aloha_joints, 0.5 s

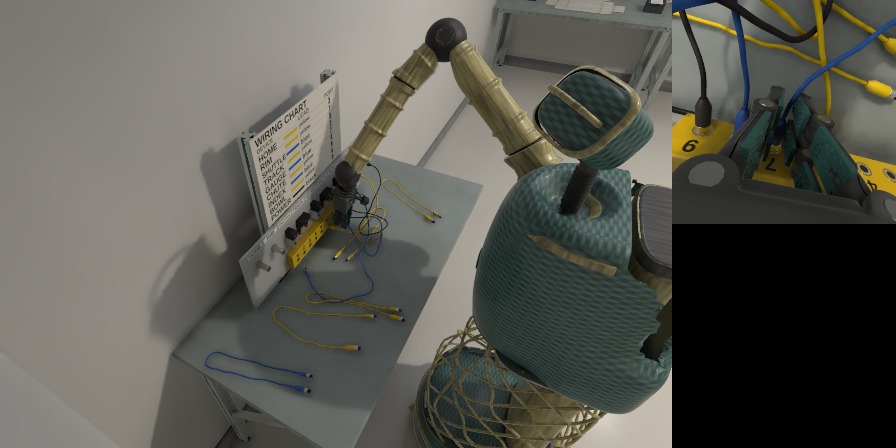R joints 132 19 26 114 -67 -35 67, 694 -133 67, 13 -1 -99, 6 100 0, 12. Torso joints 600. Base. Camera 192 824 1109, 35 -63 -70, -90 -44 -5
[2.312, 0.324, 0.454, 1.998, -1.171, -0.612, 1.174, 0.11, 0.600, 0.000, 0.000, 0.000]

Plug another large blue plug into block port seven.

[2.321, 0.317, 0.445, 2.010, -1.183, -0.597, 1.191, 0.00, 0.600, 0.000, 0.000, 0.000]
